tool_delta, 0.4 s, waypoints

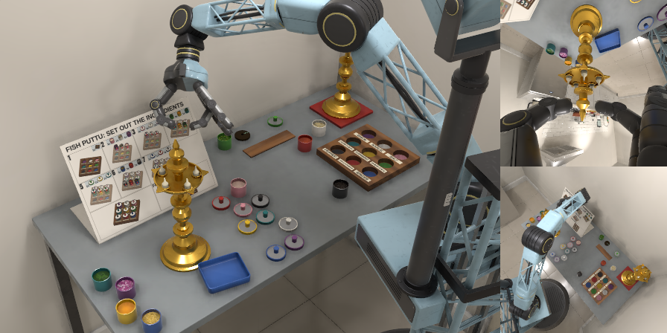R -170 911 1285, -7 70 -72, 100 0 -9, 36, tips 0 -30 158, 30 116 165, 0 29 160, -30 123 159. Base. Camera 1284, 0 63 78, 100 0 0

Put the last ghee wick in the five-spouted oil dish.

R478500457500527500514t500492502i500506495m500506502r500503498 B500500500
